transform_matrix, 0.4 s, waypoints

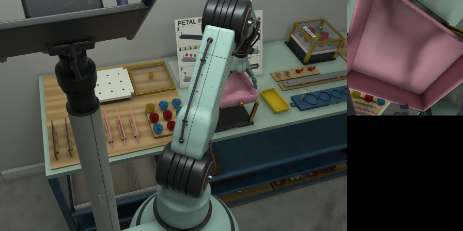R 375 -361 171, -1 0 -100, -100 3 1, 142, tips 0 -88 142, 80 44 139, -80 45 139. Base. Camera -405 216 1030, 60 -27 -75, -33 -94 7
matrix: -0.026 -1.000 -0.012 0.375 -1.000 0.026 0.005 -0.361 -0.004 0.013 -1.000 0.171; gripper: 0.142; thumb: 0.000 -0.088 0.142; index: 0.080 0.044 0.139; middle: -0.080 0.045 0.139
base: 0.000 0.000 0.000

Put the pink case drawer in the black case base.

matrix: -0.026 -1.000 -0.014 0.375 -1.000 0.026 0.002 -0.362 -0.002 0.015 -1.000 0.165; thumb: 0.001 -0.086 0.142; index: 0.042 0.037 0.149; middle: -0.044 0.038 0.149
